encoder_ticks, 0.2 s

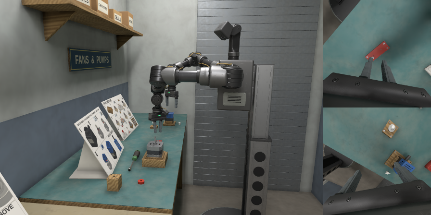R joints 115 50 -128 109 -68 9 94, 484 -392 986, 1 0 -100, 78 -62 1, 94. L joints 92 -2 -112 83 -69 5 -53, 505 6 888, -1 0 -100, 75 66 -1, 25. Torso joints 773. Base. Camera 144 1563 1344, 21 -96 -19, -98 -21 0
3357,2621,596,3292,1272,2146,3117,94,3090,2023,774,2991,1268,2103,1441,25,773,0,0,2048

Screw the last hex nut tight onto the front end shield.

3357,2620,597,3293,1271,2147,3119,94,3054,1986,766,2925,1281,2084,1475,21,773,0,0,2048
